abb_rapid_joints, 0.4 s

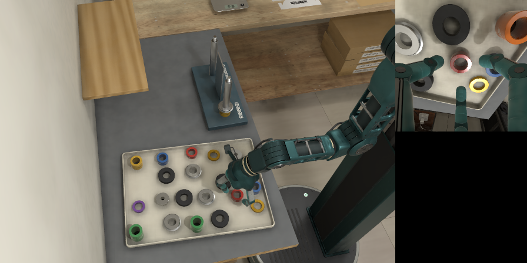R joints -8 -6 111 -14 -68 -158, 407 17 51, 0 0 -100, -97 23 0, 61, tips 0 -38 153, 34 20 153, -34 20 153. Torso joints 836. Base. Camera 645 484 1124, -12 -55 -83, -98 19 2
MoveAbsJ [-7.5,-6.1,111.3,-14.5,-67.8,-158.2], vmax, fine, tool0;
g_MoveTo 61.3;
Set_thumb [0.0,-38.3,152.7];
Set_index [34.1,19.7,152.9];
Set_middle [-34.0,19.6,152.6];
Set_torso [836.2];
Set_base [0.0,0.0,0.0];

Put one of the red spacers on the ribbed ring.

MoveAbsJ [-7.6,-6.5,105.0,-15.4,-61.2,-156.1], vmax, fine, tool0;
g_MoveTo 49.3;
Set_thumb [0.0,-31.5,151.5];
Set_index [27.5,16.3,152.3];
Set_middle [-28.3,16.5,152.0];
